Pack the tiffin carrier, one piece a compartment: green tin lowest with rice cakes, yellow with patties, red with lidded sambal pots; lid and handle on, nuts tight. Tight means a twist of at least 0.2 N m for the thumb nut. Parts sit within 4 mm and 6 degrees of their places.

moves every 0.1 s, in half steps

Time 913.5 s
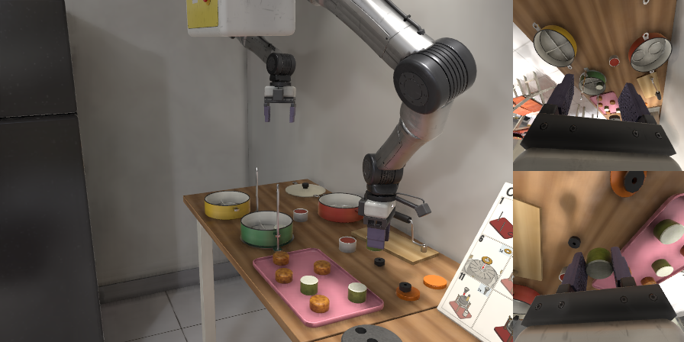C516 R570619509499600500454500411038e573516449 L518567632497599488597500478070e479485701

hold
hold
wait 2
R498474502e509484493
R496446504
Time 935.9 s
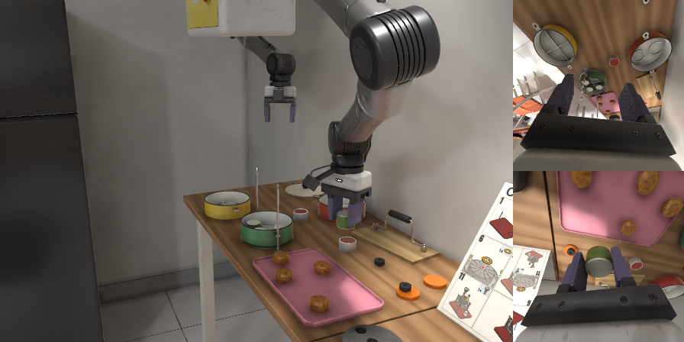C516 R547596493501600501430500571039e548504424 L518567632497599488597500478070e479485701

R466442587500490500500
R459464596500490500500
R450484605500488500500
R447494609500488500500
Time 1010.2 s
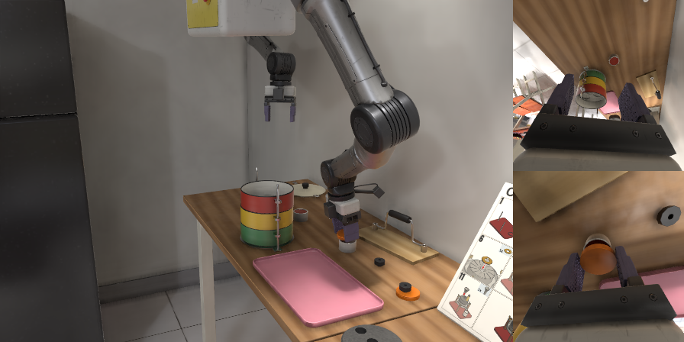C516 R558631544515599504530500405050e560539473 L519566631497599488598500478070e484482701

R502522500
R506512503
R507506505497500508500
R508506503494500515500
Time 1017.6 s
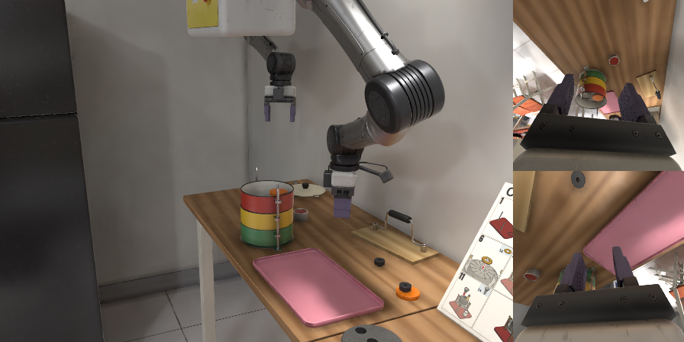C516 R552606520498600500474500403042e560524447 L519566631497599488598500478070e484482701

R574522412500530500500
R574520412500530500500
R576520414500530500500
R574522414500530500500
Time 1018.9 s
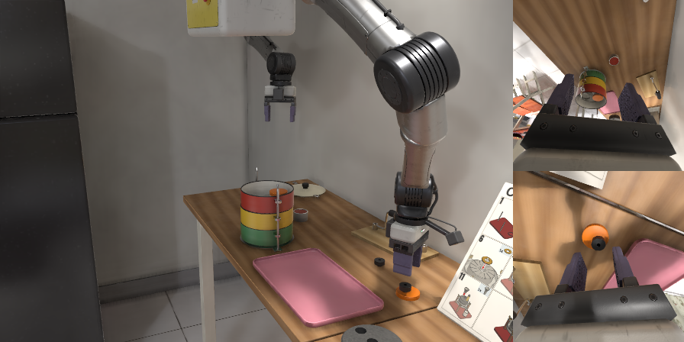C516 R580624486498600501438499421042e561514438 L519566631497599488598500478070e484482701

R500518500
R502536498
R500548500
R500548500
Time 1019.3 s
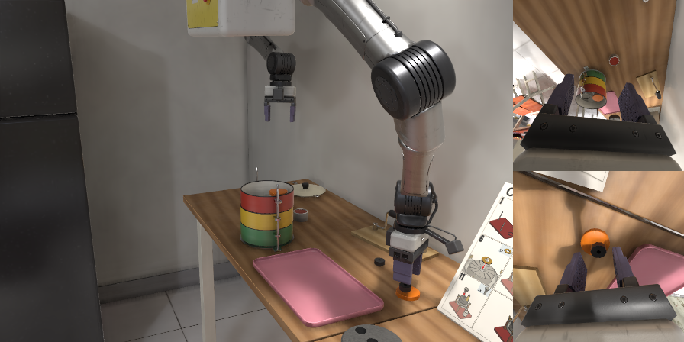C516 R580629486498600501438499421042e561518441 L519566631497599488598500478070e484482701

R498542500
R500530502
R500514500
R502504500
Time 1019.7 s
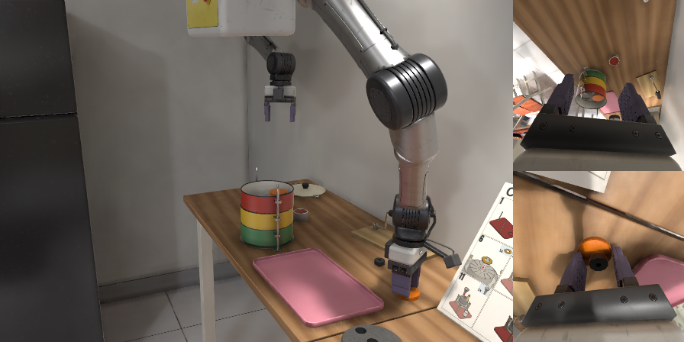C516 R580637486498600501438499421042e560522445 L519566631497599488598500478070e484482701

hold
R500500500500500500460
R500500500500500500460
R500500500500500500460
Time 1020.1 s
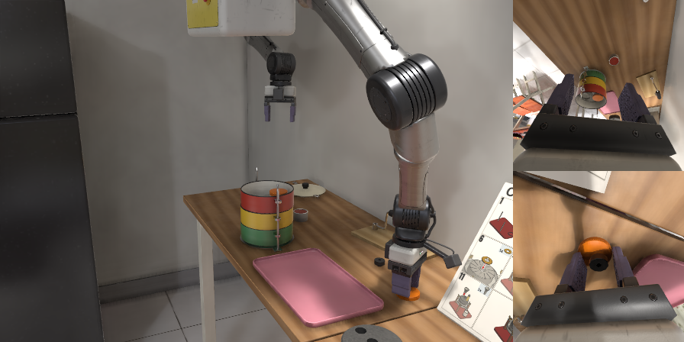C516 R580637486498600501438499421039e560522445 L519566631497599488598500478070e484482701

hold
R500500500500500500466
hold
hold
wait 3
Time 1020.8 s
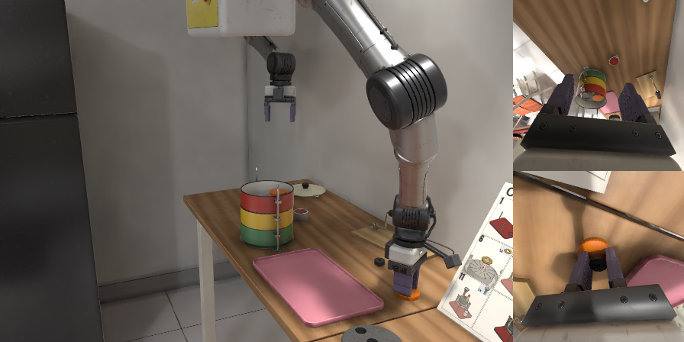C516 R580637486498600501438499421024e560522445 L519566631497599488598500478070e484482701

R500486498
R501476494
R501476478
R498486466
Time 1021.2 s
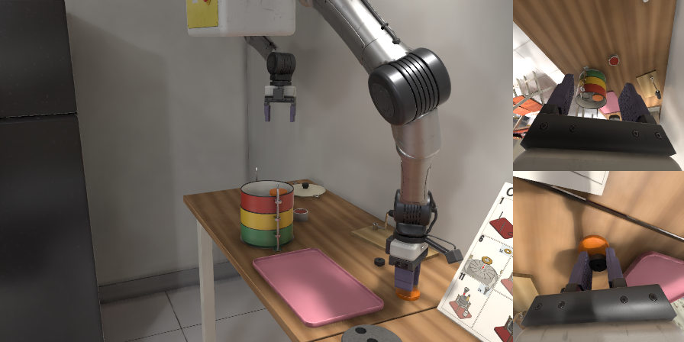C516 R580633484498600501438499421024e560519442 L519566631497599488598500478070e484482701

R496496451
R496506445
R498512443
R500514450
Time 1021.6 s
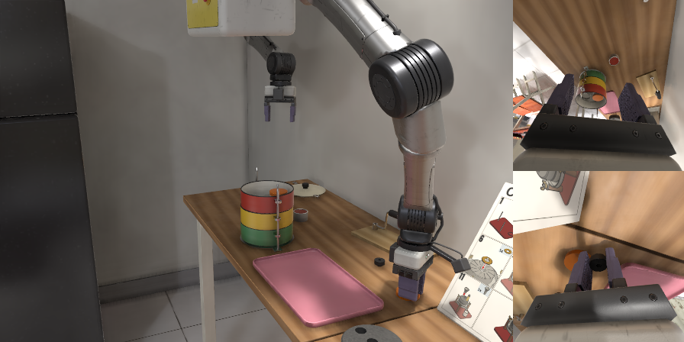C516 R580634474498600501438499421024e559516438 L519566631497599488598500478070e484482701

R498516466
R498520482
R498522496
R500522500
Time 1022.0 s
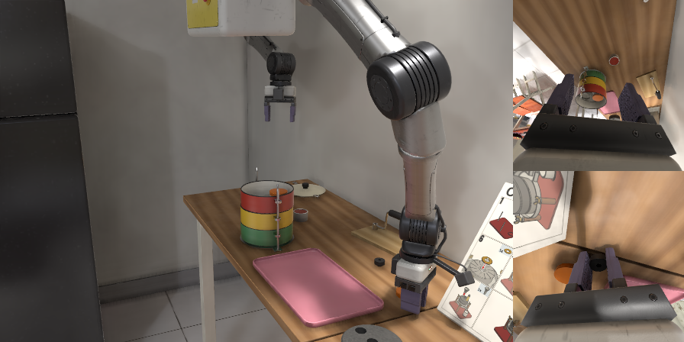C516 R579638469498600501438499421024e559517439 L519566631497599488598500478070e484482701

R500514500
hold
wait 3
R500502500500500500518
hold
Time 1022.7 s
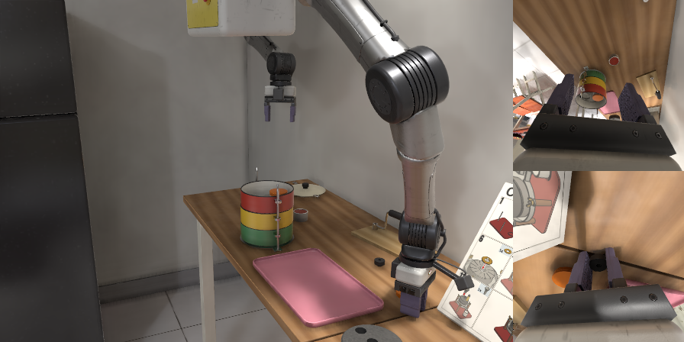C516 R579639469498600501438499421024e558519440 L519566631497599488598500478070e484482701

hold
hold
hold
hold
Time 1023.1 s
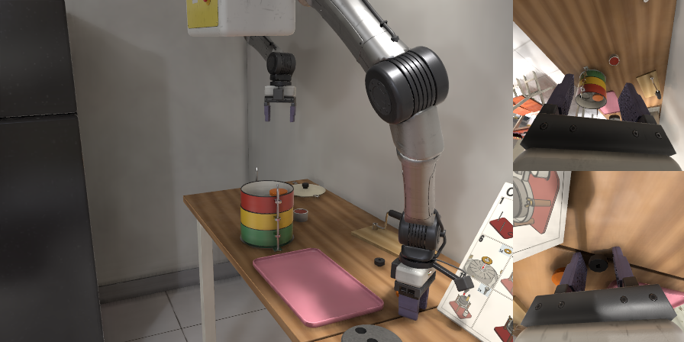C516 R579640469498600501438499421042e558519440 L519566631497599488598500478070e484482701

hold
hold
R500478500
R502456504500500500526
R503438523500504500500
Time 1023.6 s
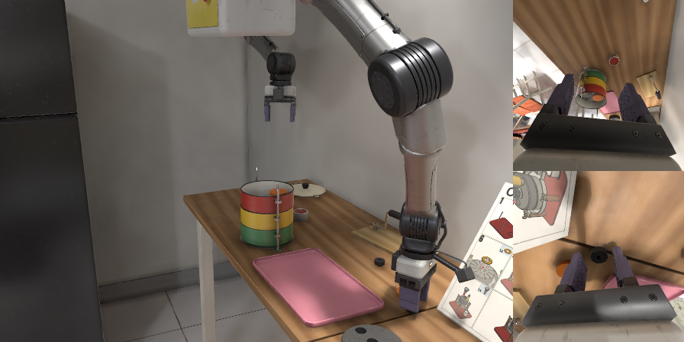C516 R579634469498600500438499421042e559515438 L519566631497599488598500478070e484482701

R506436549500506500500
R508450573500508500500
R511470578500510500500
R509498561502508500500
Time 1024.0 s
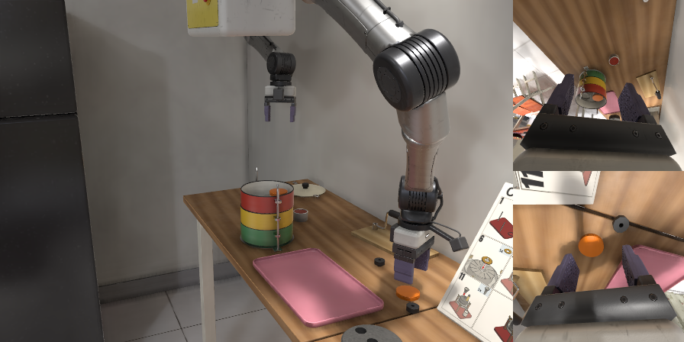C516 R582625483499600501434500425068e560513436 L519566631497599488598500478070e484482701

R504516535
R501516512500502500500
hold
hold
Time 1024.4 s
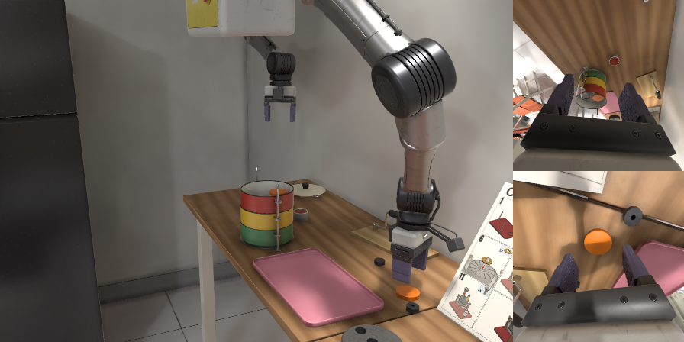C516 R582627486499600501433500426068e561516439 L519566631497599488598500478070e484482701

hold
R500518500
R500538500
R500550504
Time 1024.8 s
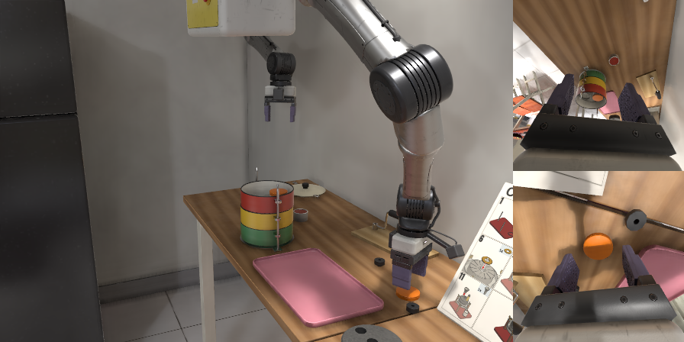C516 R582632486499600501433500426068e560518441 L519566631497599488598500478070e484482701

R500548502
R500540500
R500530500
R500516500
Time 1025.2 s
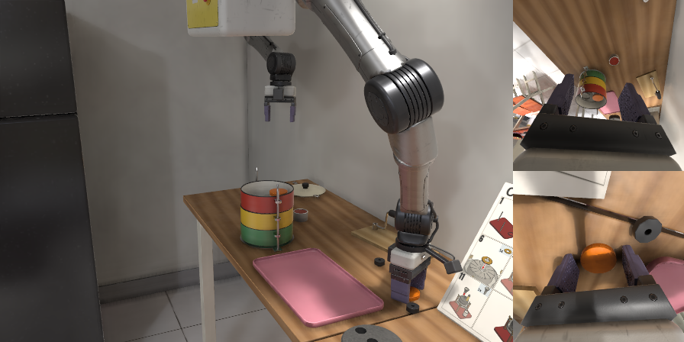C516 R582640486498600501433500426068e560524447 L519566631497599488598500478070e484482701

hold
hold
R500500500500500500460
R500500500500500500460
R500500500500500500460
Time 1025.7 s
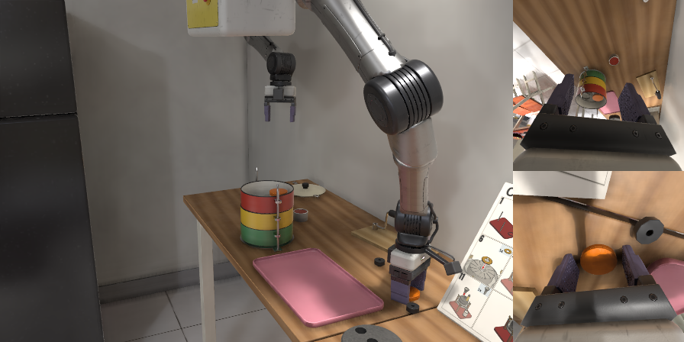C516 R582640486499600501433500426068e559524447 L519566631497599488598500478070e484482701

hold
R500500500500500500460
R500500500500500500460
R500498500500500500490
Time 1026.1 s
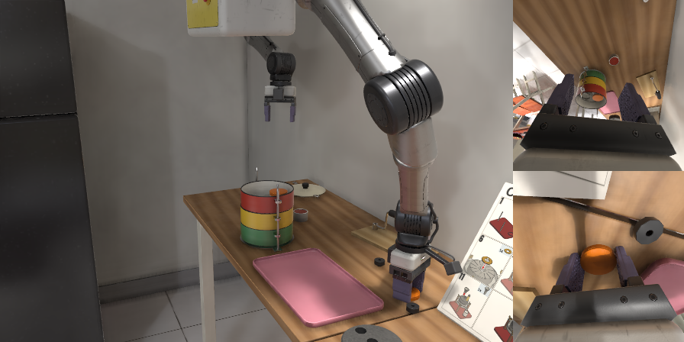C516 R582640486499600501433500426050e559524447 L519566631497599488598500478070e484482701

R500484500500500500490
R500468502500498500490
R495454507500494500500 L500500500
R490448517500490500500
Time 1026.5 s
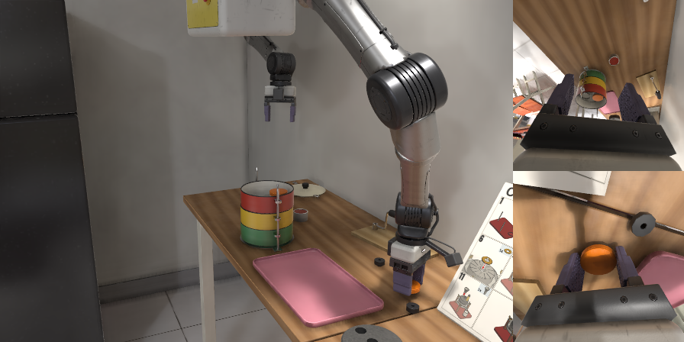C516 R582634487499600501434500425050e560521444 L519566631497599488598500478070e484482701

R490456517500488500500
R494470513500490500500
R497486508
hold
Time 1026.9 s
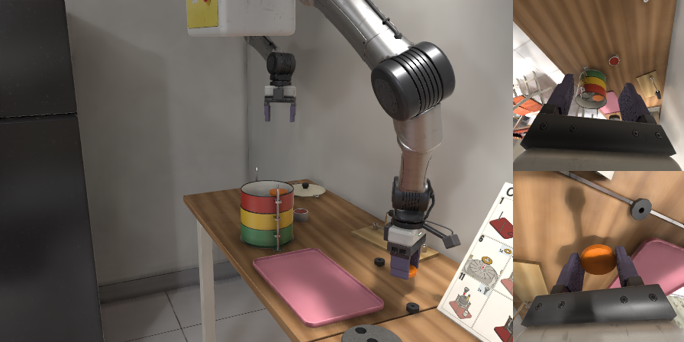C516 R580628489499600501439500421050e561517441 L519566631497599488598500478070e484482701

hold
R500500500
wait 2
R492500521500496500500
R479498546498490500500
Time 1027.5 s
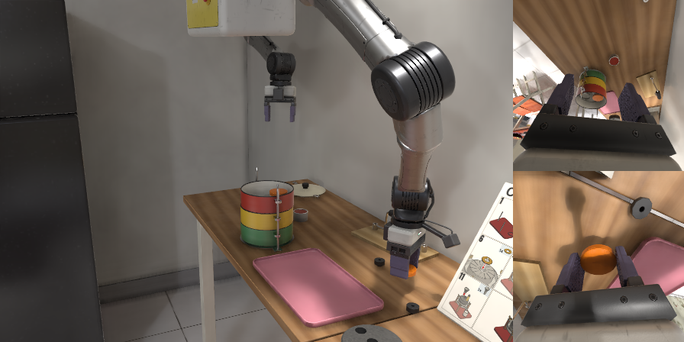C516 R580628491499600501440500420050e561518441 L519566631497599488598500478070e484482701

R465502575498486498500
R458504590498484496500
R455504595498482496500
R454502599496482496500
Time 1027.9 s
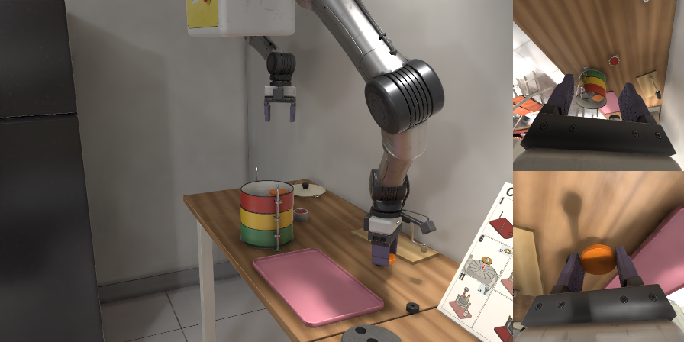C516 R572628508501600499449500414050e560525449 L518566631497599488598500478070e484482701

R456500600498482496500
R454500601498482496500
R453502597498482496500
R453502597498482496500
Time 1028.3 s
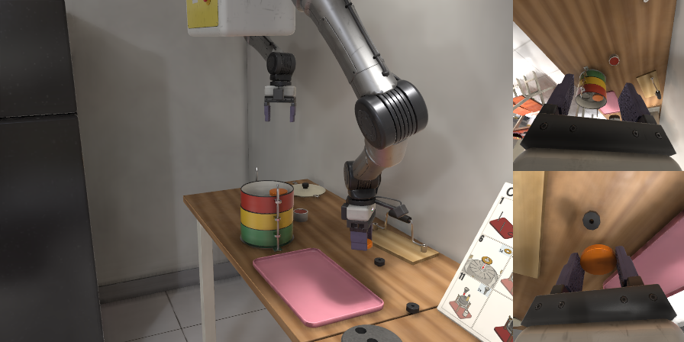C516 R563628528504600498461500408050e558535461 L519566631497599488598500478070e484482701

R453502597498482496500
R456500600498482496500
R456502600498482496500
R456502600498482496500
